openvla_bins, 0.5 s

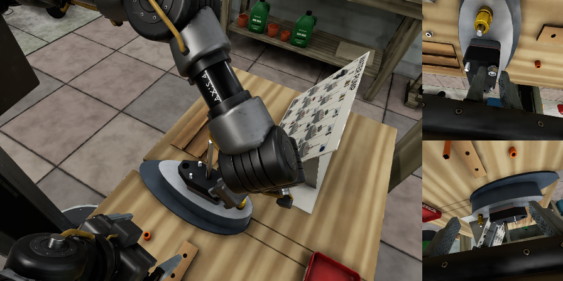R -110 176 465, 31 15 94, -80 -49 34, 110. L 17 104 587, -42 32 85, -62 59 -52, 22. Base. Camera 1468, 5 -63 -77

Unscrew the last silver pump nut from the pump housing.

128 128 128 128 128 128 255 128 127 129 124 177 187 51 128 128 128
